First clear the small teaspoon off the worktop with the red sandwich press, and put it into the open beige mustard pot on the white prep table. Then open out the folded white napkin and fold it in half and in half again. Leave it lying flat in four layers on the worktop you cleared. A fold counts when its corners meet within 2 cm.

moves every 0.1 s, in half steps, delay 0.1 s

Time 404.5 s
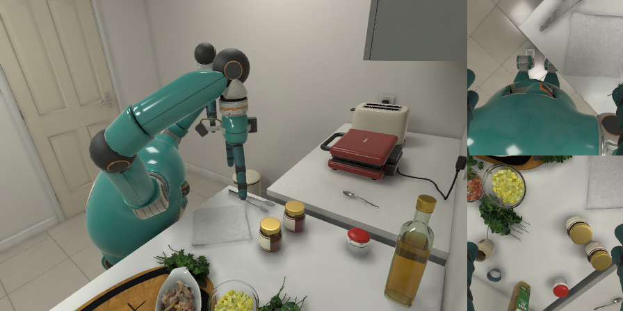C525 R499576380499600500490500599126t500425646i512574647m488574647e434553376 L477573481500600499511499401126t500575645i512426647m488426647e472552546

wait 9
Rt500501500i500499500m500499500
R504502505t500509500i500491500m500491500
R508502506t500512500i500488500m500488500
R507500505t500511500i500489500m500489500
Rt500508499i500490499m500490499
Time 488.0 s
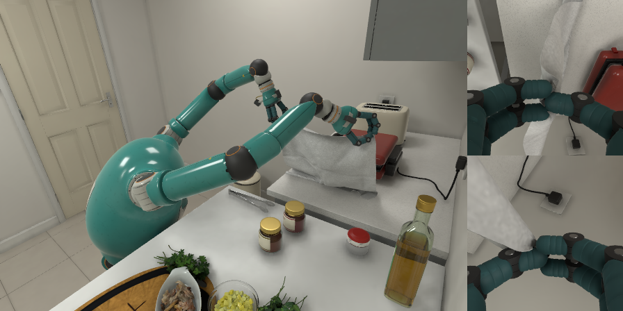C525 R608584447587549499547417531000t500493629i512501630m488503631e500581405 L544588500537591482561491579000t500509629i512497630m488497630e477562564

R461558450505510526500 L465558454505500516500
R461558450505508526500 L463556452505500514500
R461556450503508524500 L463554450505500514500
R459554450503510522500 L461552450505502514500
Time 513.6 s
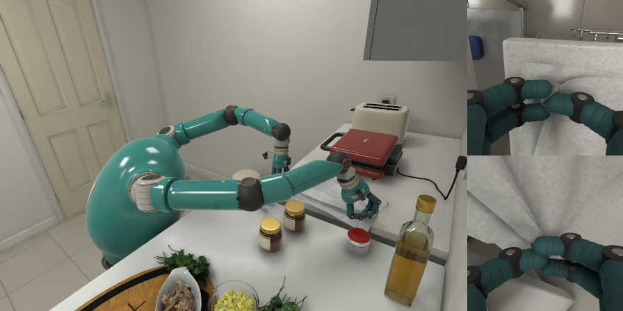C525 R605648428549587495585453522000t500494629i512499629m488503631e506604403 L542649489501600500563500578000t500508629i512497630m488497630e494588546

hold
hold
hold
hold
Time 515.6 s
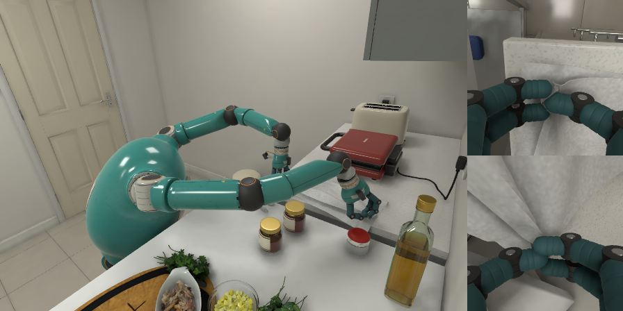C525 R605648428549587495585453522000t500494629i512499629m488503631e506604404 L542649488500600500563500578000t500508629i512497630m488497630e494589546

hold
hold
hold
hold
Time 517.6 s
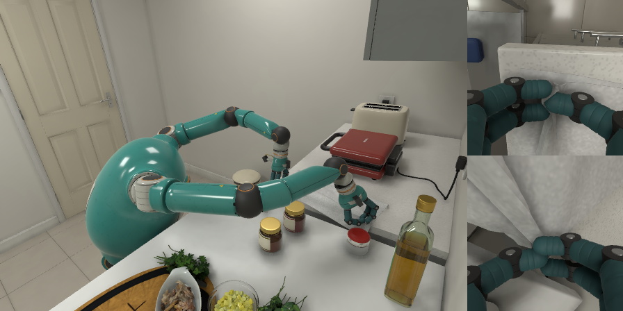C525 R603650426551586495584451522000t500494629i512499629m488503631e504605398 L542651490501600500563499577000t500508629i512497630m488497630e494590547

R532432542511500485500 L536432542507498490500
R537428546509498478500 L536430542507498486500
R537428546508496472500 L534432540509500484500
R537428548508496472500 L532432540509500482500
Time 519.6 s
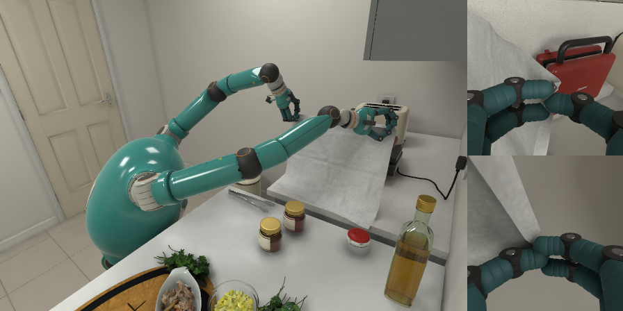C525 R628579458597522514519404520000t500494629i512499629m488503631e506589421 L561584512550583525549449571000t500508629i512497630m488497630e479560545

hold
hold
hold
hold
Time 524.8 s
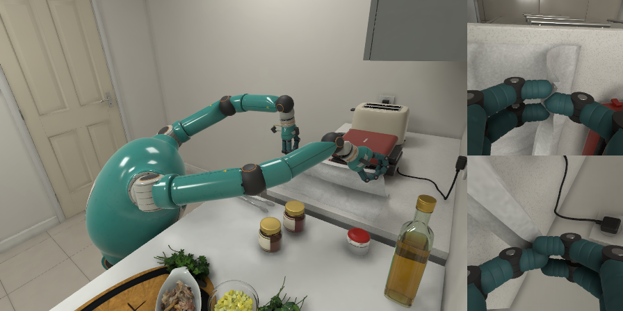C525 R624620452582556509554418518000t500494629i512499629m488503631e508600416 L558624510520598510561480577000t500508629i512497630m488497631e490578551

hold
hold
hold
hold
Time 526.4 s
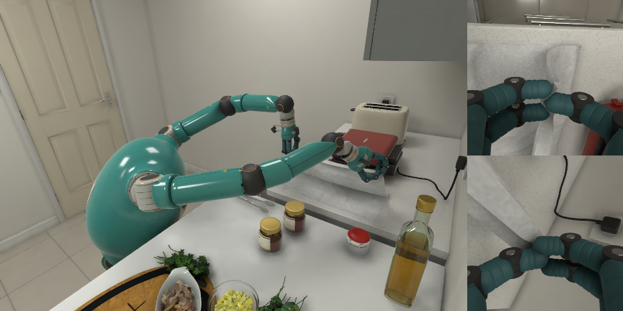C525 R624620452582556509554418518000t500494629i512499629m488503631e508600416 L558624510520598510561480577000t500508629i512497630m488497631e490578551

hold
hold
hold
hold
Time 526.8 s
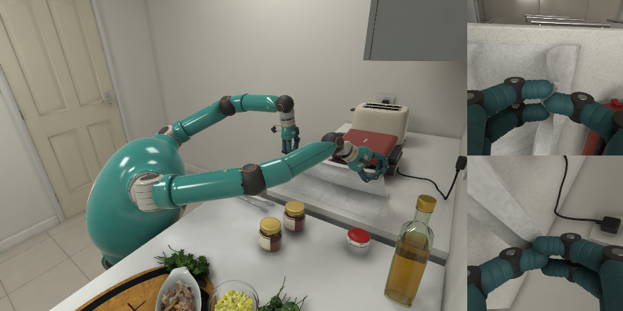C525 R624620452582556509554418518000t500494629i512499629m488503631e508600416 L558624510520598510561480577000t500508629i512497630m488497631e490578551

hold
hold
hold
hold
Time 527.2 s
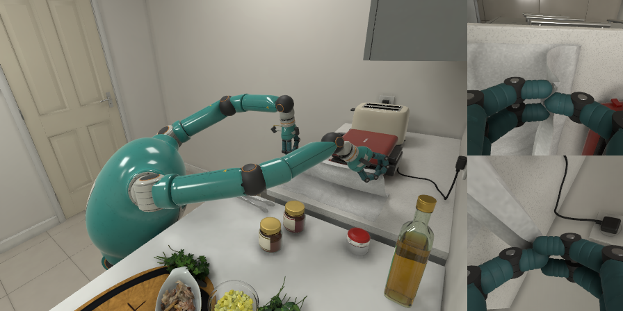C525 R624620452582556509554418518000t500494629i512499629m488503631e508600416 L558624510520598510561480577000t500508629i512497630m488497631e490578551

hold
hold
hold
hold
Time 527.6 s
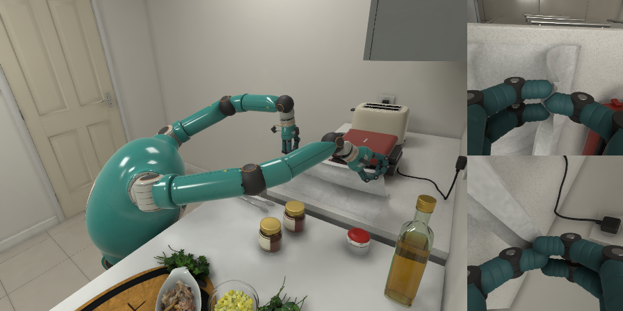C525 R624620452582556509554418518000t500494629i512499629m488503631e508600416 L558624510520598510561480577000t500508629i512497630m488497631e490578551

hold
hold
hold
hold
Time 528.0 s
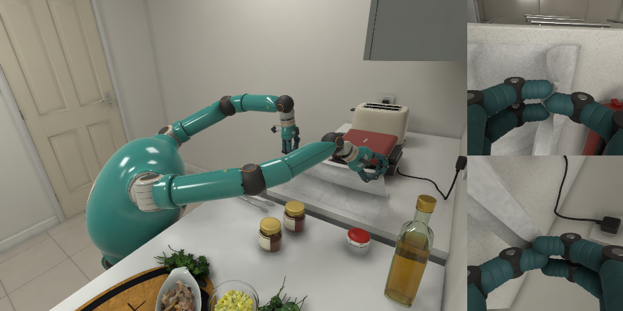C525 R624620452582556509554418518000t500494629i512499629m488503631e508600416 L558624510520598510561480577000t500508629i512497630m488497631e490578551

hold
R491514487500502508500 L493516488498500504500
R481530475497502516500 L483532477495500510500
R478540467495502520500 L480542471493500514500
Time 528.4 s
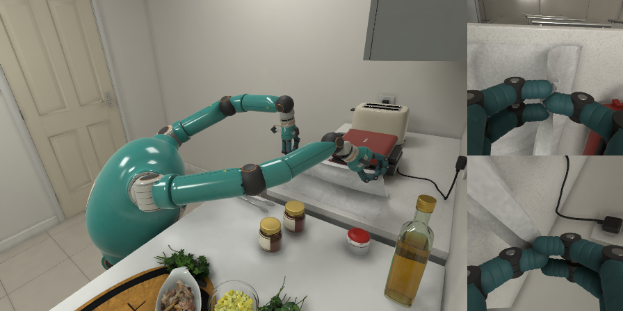C525 R623621451581558508556419518000t500494629i512499629m488503631e508600415 L558626509519598509561481577000t500508629i512497630m488497631e490579551

R476544465497504524500 L478544469493500514500
R474546464497504524500 L476546469493500514500e507516490
R476546465495504522500 L478544469493500512500
R478546469495502522500 L480542473495500510500
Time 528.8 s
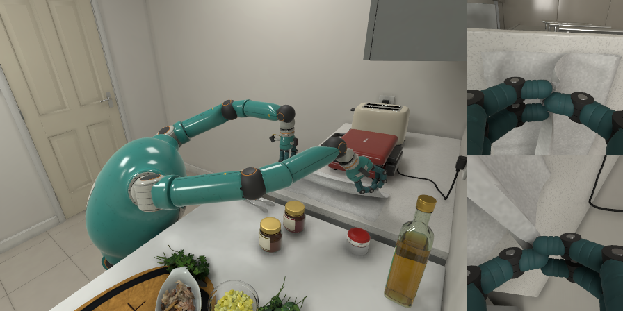C525 R617631444571571504569430519000t500494629i512499629m488503631e508601412 L552635502509600504562491578000t500508629i512497630m488497631e492583549

R480544471497502520500 L483540477495500510500
R481542475497504518500 L485538479496500508500
R481538475497504516500 L485536481496500506500
R485532481497502514500 L487530485
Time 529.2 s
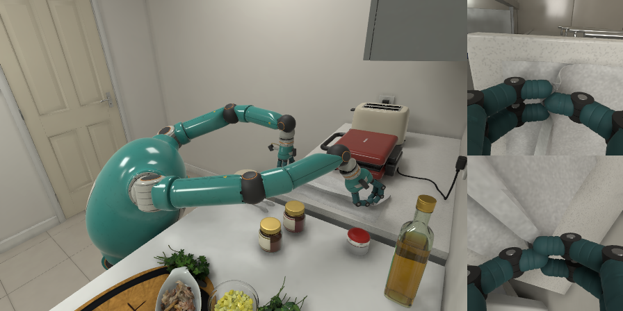C525 R612641437560580501579441519000t500494629i512499629m488503631e508603411 L548644496502600501563498578000t500508629i512497630m488497631e494587547

R489528485497500510500 L491526487
R491526487498500508500 L491526487
R491524485496502506500 L491524489
R492514492498502504500 L494514494
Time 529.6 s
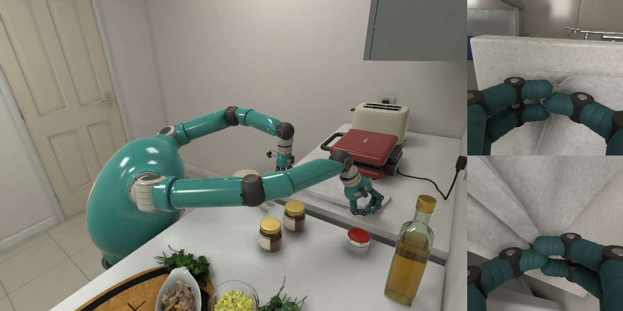C525 R610648433553585498583449520000t500494629i512499629m488503631e508605410 L546651493500600500563500578000t500508629i512497630m488497631e494590547

hold
R500500500
hold
hold
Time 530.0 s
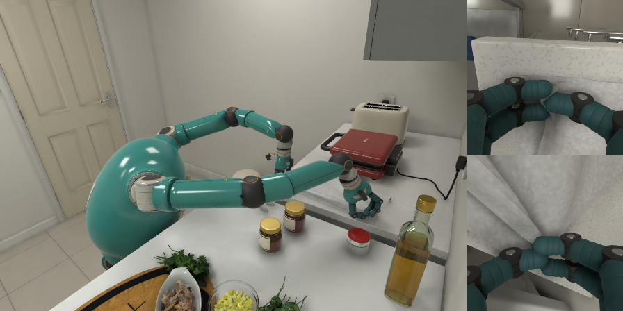C525 R609650432551586497585450519000t500494629i512499629m488503631e508606409 L545653492500600500563500578000t500508629i512497630m488497631e495591547

hold
hold
hold
hold
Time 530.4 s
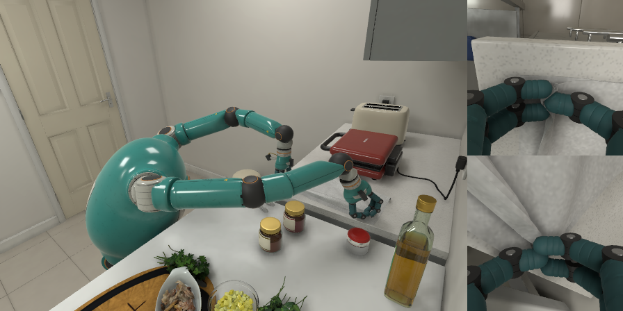C525 R609650432551586497585450519000t500494629i512499629m488503631e508606409 L545653492500600500563500578000t500508629i512497630m488497631e495591547

hold
hold
hold
hold
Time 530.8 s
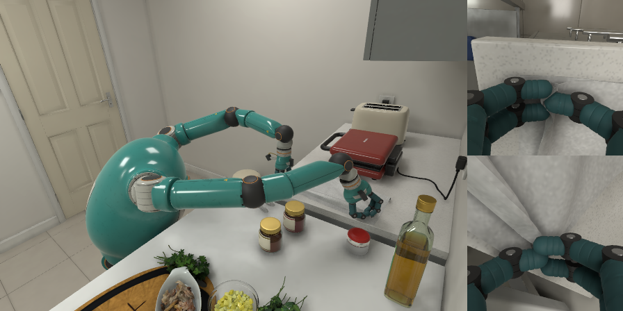C525 R609650432551586497584450519000t500494629i512499629m488503631e508606409 L545653492500600500563500578000t500508629i512497630m488497631e495591547

hold
hold
Rt500505497i500500499m500495497 L500502500t500496497i500503497m500503497
Rt500497499i500509501m500504499 Lt500505500i500492500m500492500
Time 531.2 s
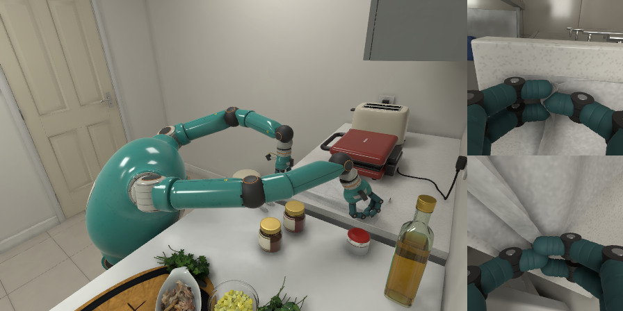C525 R609650432551586497584450519000t500494629i512499629m488503631e508606409 L545653492500600500563500578000t500508629i512497630m488497631e495591547

Rt500489501i500517502m500513500 Lt500515501i500481500m500481500
Rt500486501i500518502m500515500 Lt500518503i500480501m500480501
Rt500488501i500514501m500513500 Lt500514502i500484501m500484501
Rt500494500m500507500
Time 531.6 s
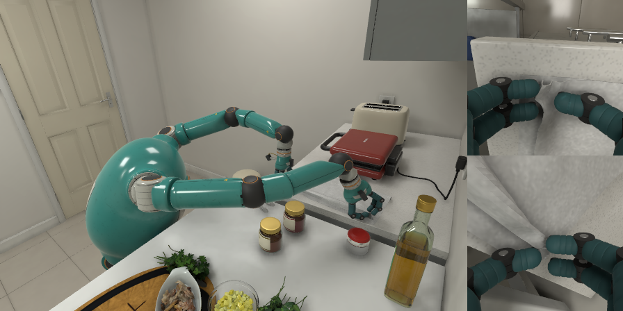C525 R609650432551586497584450519010t500485629i512512630m488512630e508606409 L545653492500600500563500578019t500520630i512484630m488483631e495591547

Rt500498500i500503500 Lm500496500
Lt500509503i500502499m500502499
Lt500497497i500513498m500513498
Lt500494497i500514498m500514498
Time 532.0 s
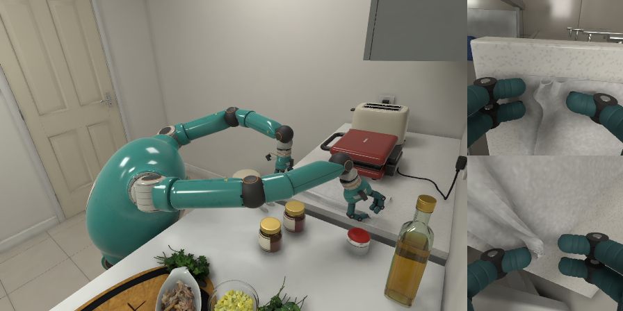C525 R609650432551586497585450519022t500479629i512519630m488519630e508606409 L545653492500600500563500578035t500528631i512476631m488476631e495591547

Lt500492496m500512498
Lt500500501i500490501m500490501
Lt500503501m500487501
Lt500503501m500488501
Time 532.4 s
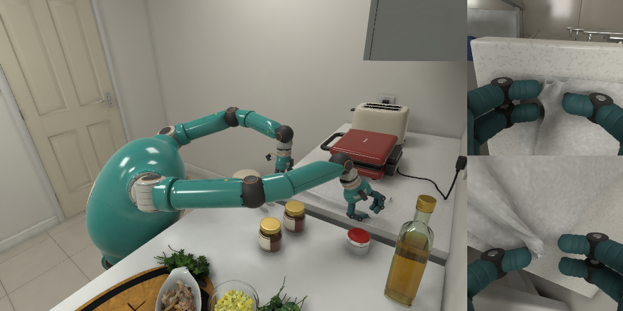C525 R609650432551586497585450519022t500479630i512519630m488519630e508606409 L545653492500600500563500578019t500523628i512487629m488487629e495591547

hold
hold
R500482500 L500480502
R500464500500500498500 L502460504
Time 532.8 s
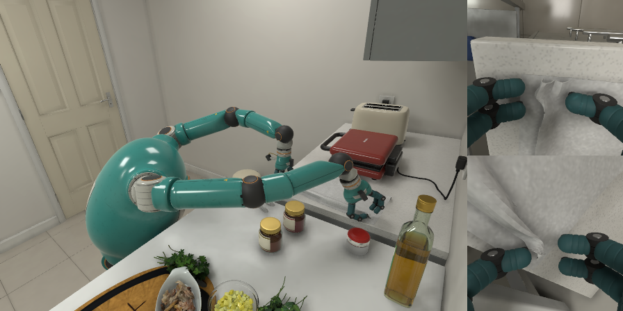C525 R609650432551586497585450519022t500479630i512519630m488519630e508606409 L545653492500600500563500578034t500526629i512475631m488475630e495591547

R498450504502500494500 L506448508
R496446506505502490500 L509446515
R496446508507504488500 L513444519
R496454508507504490500 L513452517
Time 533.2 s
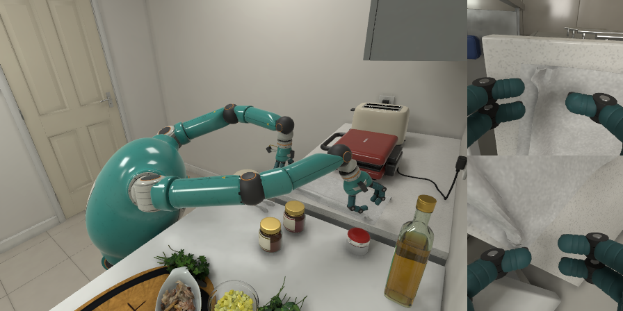C525 R608640433555584498582446518022t500479630i512519630m488519630e507602407 L546642494500600500563500578034t500526629i512475631m488475630e493586547

R498472506504502494500 L507472510
hold
hold
hold
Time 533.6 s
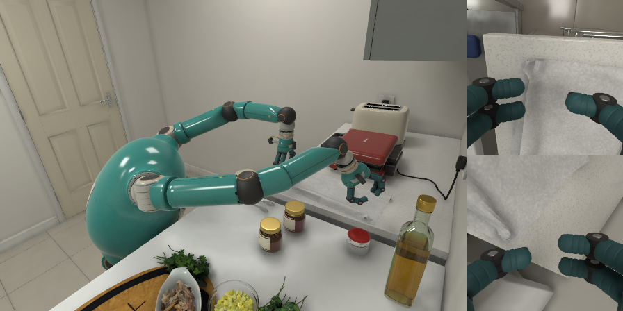C525 R608633434559581500580442515022t500479630i512519630m488519630e506599404 L548636497500600500563500578034t500526629i512475631m488475630e492584547

R498502504508510500500t500497500i500504500m500504500 L502502498t500504500i500496500m500496500
R494502508514522501500t500489500i500512500m500512500 L504502498t500509504i500488507m500488507
R491504512520534501500t500485505i500520510m500520510 L508504496t500512511i500486514m500486514
R491506516526542499500t500483513i500520515m500520515 L510506495t500513514i500489512m500489512
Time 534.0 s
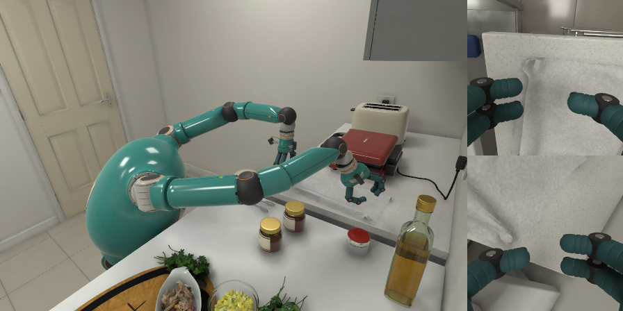C525 R607634435559581500581441505029t500476630i512522631m488523630e506599404 L548636497500600500563500578041t500530630i512471632m488471632e493584546

R491506518530544500500t500486513i500514512 L510506495i500494507m500494507
R489506515530546502500 L510506495i500496503m500496503
R487506517530546502500 L510506495t500501501
R489506517530546500500 L510506495
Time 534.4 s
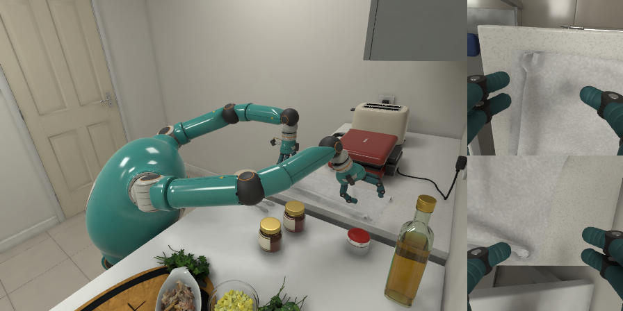C525 R605635438558581497576445466068t500458643i512543645m488543645e506600405 L551637495500600500563500578067t500543645i512458645m488459644e493586543

R489506515530548500500 L510504495t500501499
R489506515530548502500t500499500 L510504495
R489506517530546502500t500499500 L508506494
R489506517530546500500 L510506495
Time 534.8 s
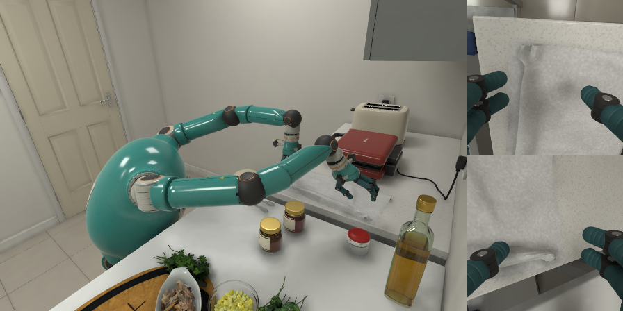C525 R602637442557582495557457430069t500457644i512543645m488543645e506601405 L553638494500600500563500578070t500543644i512456645m488457645e494587539

R489506515530546500500 L510506495
R489506515530546502500 L510506493
R489506515530544502500 L510506495
R491506516526542501500 L508506494
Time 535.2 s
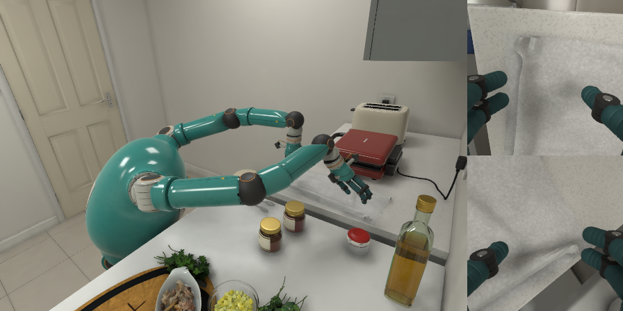C525 R600638445555584495528476407070t500456644i512543645m488543645e507602407 L555640493500600500563500578070t500544644i512456645m488457645e494589535

R493506512520532501500 L506504496
R496502508514522501500 L506502498
R496502502508512500500 L504500498
hold
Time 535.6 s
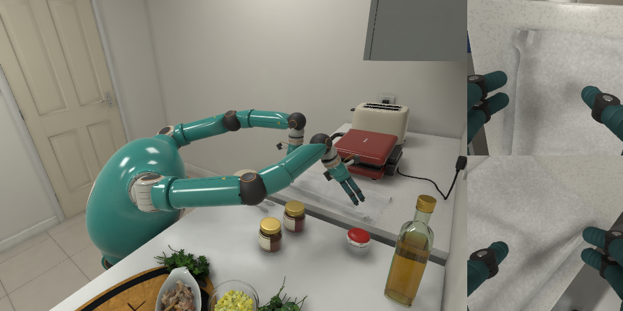C525 R598639448553585495504492400070t500456644i512543645m488543645e507602408 L557641492500600500563500578070t500544644i512456645m488457645e494591532

hold
hold
R500518500t500500501i500500501 L500514502t500501501
R500534500 L502526502500500502500
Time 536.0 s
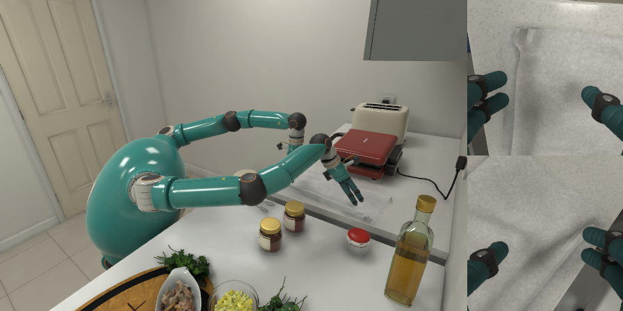C525 R598639448553585495502493400070t500456644i512543645m488543645e507603408 L557641492500600500563500578070t500544644i512456645m488457645e494591531

R502536500500500498500 L504528504
R502526502 L504522504
R504516506 L506514508
R507510510 L507510510
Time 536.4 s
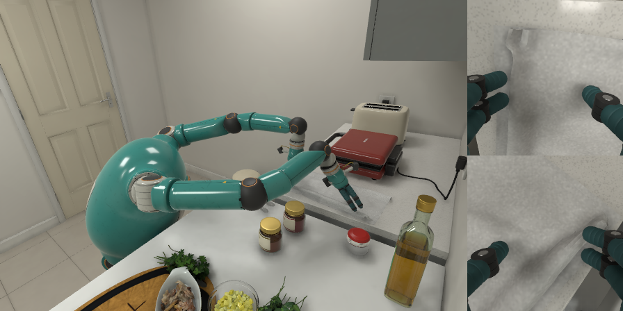C525 R598646448553584495502493400070t500456645i512543646m488543645e507606406 L558646493499600500563500578071t500545645i512456645m488457645e495594532

R509510511 L509510511
R509510511 L509510511
R507508510 L509508513
R507506510 L507508510
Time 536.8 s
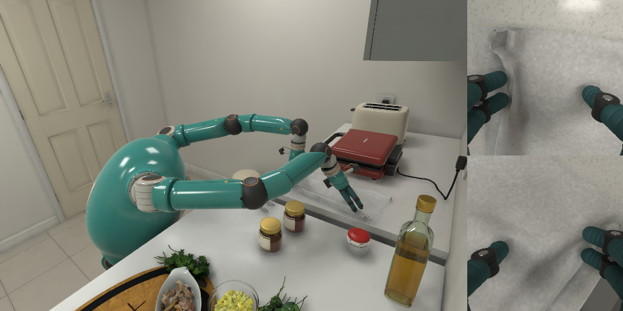C525 R600648450553584495502493400070t500456645i512543646m488543645e508607410 L559648495499600500563501578071t500545645i512456645m488457645e495595532

R506504506 L506506506
hold
hold
hold
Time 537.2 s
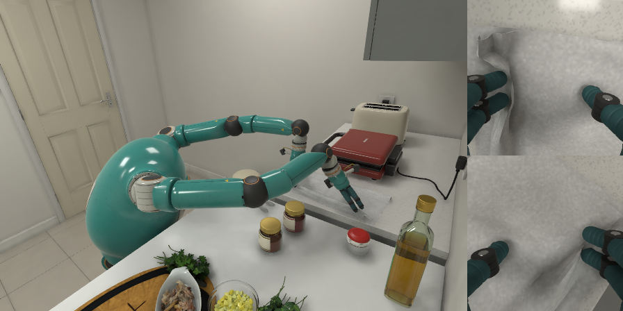C525 R601649452554584495502493400070t500456645i512543646m488543645e508608412 L561649497499600500563501578071t500545645i512456645m488457645e495597532

hold
R500502500 L500502500
R502504500
L500504500
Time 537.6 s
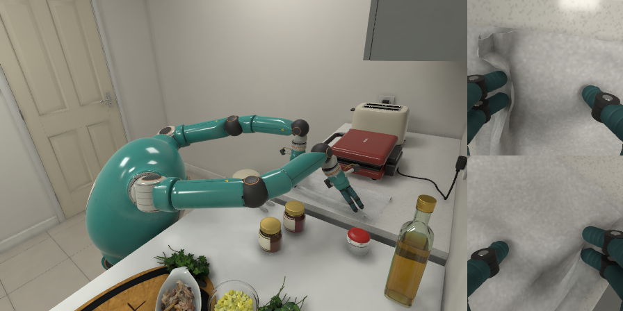C525 R601649452554584495502493400070t500456645i512543646m488543645e508608412 L561649497499600500563500578071t500545645i512456645m488457645e495597532

R502504500 L500504500
R502504500 L500504500m500500501
R502504498t500497501i500503501m500503502 L498506500t500503501i500497502m500496502
R502504496m500504502 L498504498i500496502
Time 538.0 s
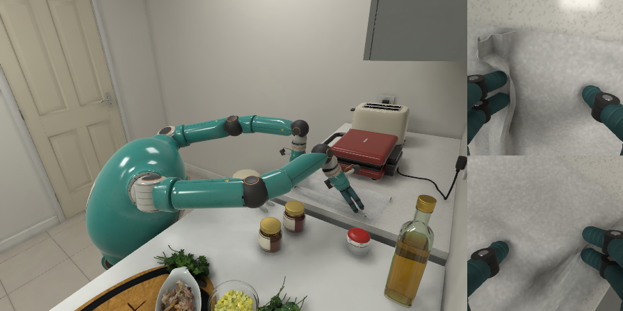C525 R601650451554584495502493400070t500456645i512543646m488543645e509608412 L561650497500600500563500578071t500545645i512456645m488457645e495597532

R502504494t500495500i500505500m500508501 L496506496t500506501i500493502m500492502
R503504490i500504500m500508501 L496506492t500504500i500493501m500493501
R503504490t500494500i500506500m500511500 L496506492t500505500i500491500m500490500
R502504492t500496500m500510500 L496506494i500492499m500491499
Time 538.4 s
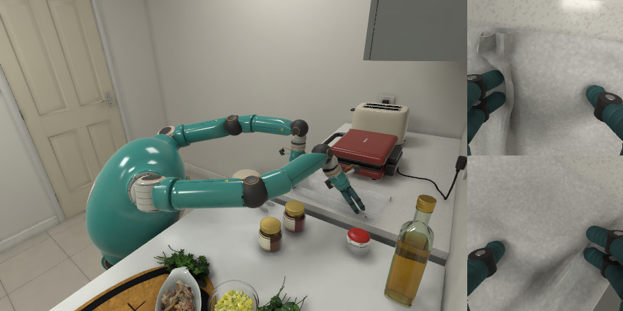C525 R602650451554584495502493400079t500451645i512547646m488547647e509608412 L560649496499600499563501578081t500550646i512451647m488452647e495596533

R500504492t500494500i500506500m500511499 L496504494t500505500i500491499m500490499
R501504490 L496504494t500505500i500493499m500492499
R500504492t500494500i500506500m500506499 L496502494t500507499i500492499m500491499
R500502492t500495500i500504500m500501500 L496502496t500506499
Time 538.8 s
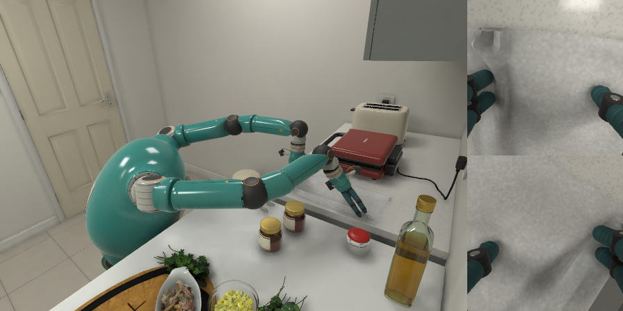C525 R602650449554584495502493400094t500445645i512554647m488559646e508608410 L559650495499600500563501578096t500555646i512442647m488442646e495596533

Rt500496500m500498500 Lt500505499i500499500m500498500
L498502498i500503501m500503501
Lt500502500i500504501m500505501
R502504500 L500502500t500495501m500504501
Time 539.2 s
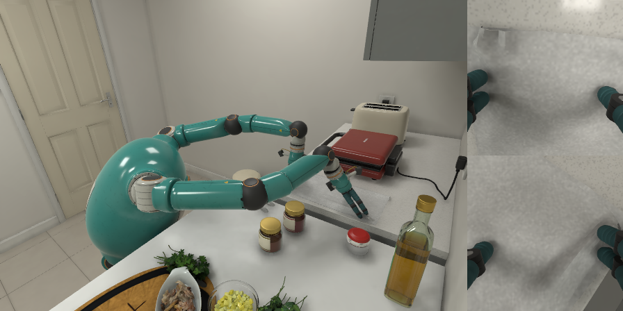C525 R602650448554584495502493400100t500440645i512557647m488559646e508608410 L558650494499600500563500578105t500560645i512439646m488438646e495596533

Lt500488501i500507501m500507501
Lt500483501i500511501m500510501
Lt500485501m500510502
Rt500501500 Lt500489500i500508501m500508501
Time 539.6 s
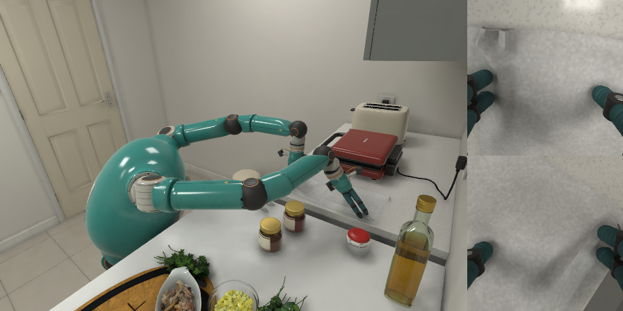C525 R602650448554584496502493400100t500440645i512557647m488558646e508608410 L558649494499600500563501578091t500552646i512444647m488443647e495596533

Lt500497500i500503500m500504500
Lt500501500i500500499m500502500
Lt500503500
Li500501500m500501500
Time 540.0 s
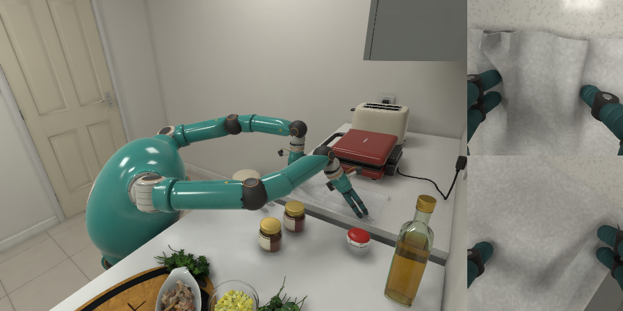C525 R602650448554584496502494400100t500440645i512557647m488558646e508608410 L558649494499600499563501578077t500544646i512450647m488448647e495595533

Rm500499501
hold
R500500500t500502501 L502502502i500500499m500501500
R502494500498502502500m500499500 L504496504502500498500t500503500i500499500
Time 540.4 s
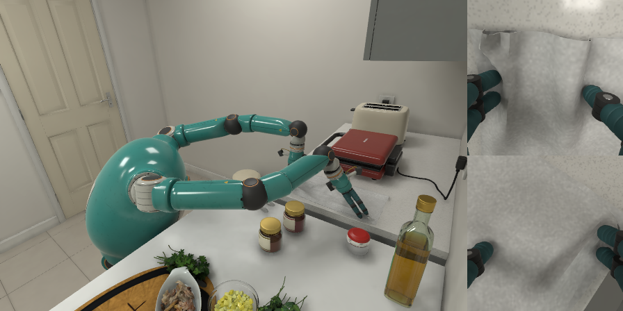C525 R602650448554584496502493400100t500440645i512557647m488558647e508608410 L558649494499600499563501578080t500546646i512450647m488448647e495596533

R502486500 L504488504t500506500i500498500m500500499
R504480502498500500500 L502480506t500508499i500497500m500499499
R506476500t500499500 L498474506
R512474501 L496472508t500503500
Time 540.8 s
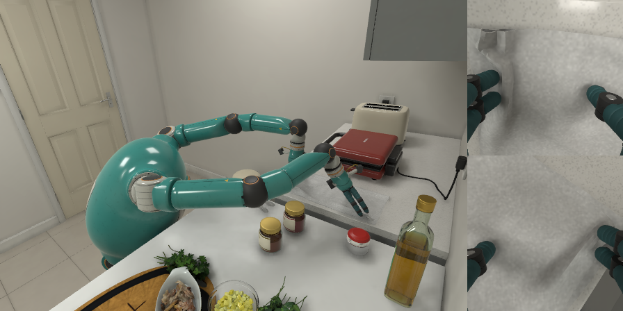C525 R602647448553585494501492400098t500442646i512557647m488557647e508607412 L559647495500600500563500578085t500551646i512449647m488448647e495594533

R514474503 L496472508t500501500m500499500
R508484502
L498496500
hold
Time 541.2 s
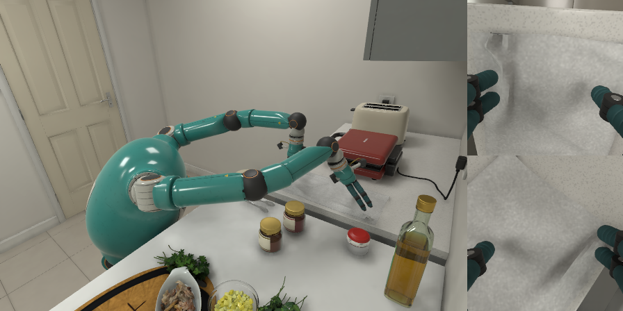C525 R605642448553585494501492400099t500441646i512557647m488557647e509604416 L558642496500600500563500578089t500554645i512448647m488447646e494591535

L500500500
Ri500501500m500501500 L500500502500504500500t500494500i500505500m500506500
R500504502502500500500 L502498506500514500500t500487495i500512495m500513495
R500506502504500500500 L503498510500526498500
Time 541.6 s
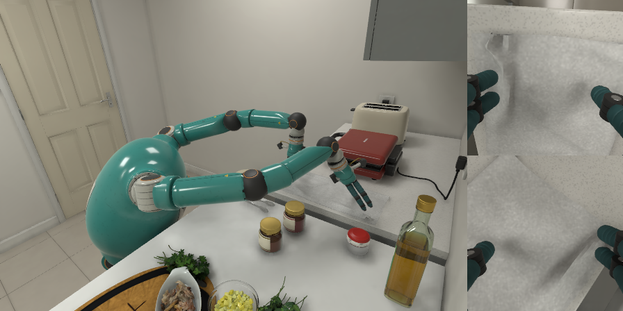C525 R605642448553584494501492400099t500441646i512557647m488557647e509604416 L558642496500600500564500577088t500553645i512448647m488448646e494591535

R500508502506500500500 L503498514500538498500t500492495i500513488m500514488
R498510504506500500500 L503498518500546500500t500494494i500513488m500512488
R498512504506500500500 L505496520500550500500t500488489i500511490m500511490
R500510502508500500500 L505496520500552498500t500490490i500503495m500503495
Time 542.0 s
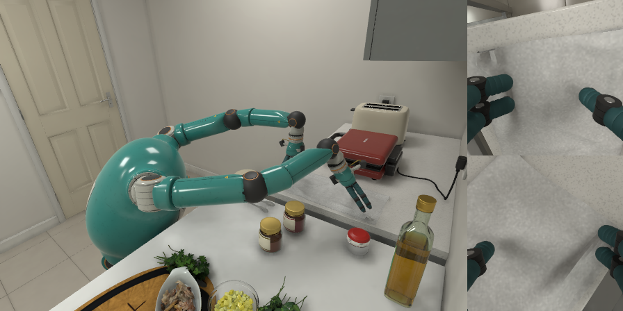C525 R604644449553585497501496400099t500441646i512558647m488558647e509605414 L558641499501600500582499557056t500540639i512466636m488467635e495591538

R502510496 L505498520500552498500t500493493i500502498m500502498
R505508490 L505500522500550500500t500497498i500502500m500502500
R507508486502498500500 L503502520500552500500t500503506i500504499m500503499
R509506482 L503502520500552498500t500507506i500502500m500502500
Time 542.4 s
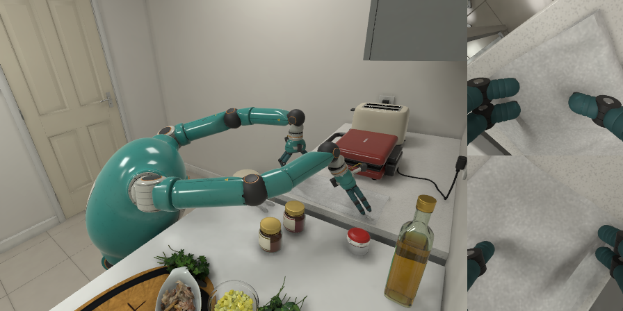C525 R605646449553585500501499400099t500441646i512558647m488558647e509607413 L560641504502600500598498521040t500529629i512471631m488471630e495591542

R509504480500500500500 L503502522500550498500t500498499
R509504484 L503502522500552498500t500496495
R509506484 L503504520500550498500
R509504482 L501506518500550500500
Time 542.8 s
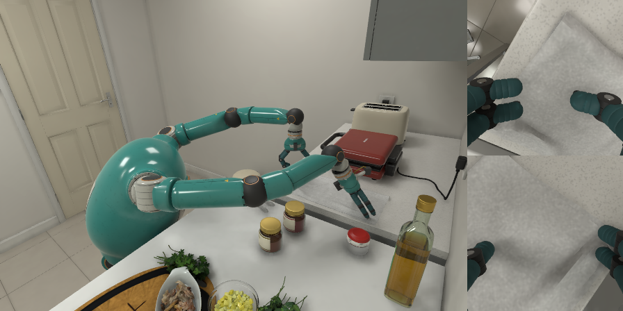C525 R607647445553585501502500400099t500441646i512558647m488558647e509607413 L560641509503600499598497482039t500529631i512473631m488473630e495591547

R509504480 L501506518500548500500
R509504484 L501506516500546498500
R507504490 L501506514500538498500
R502504496 L501504510500526500500
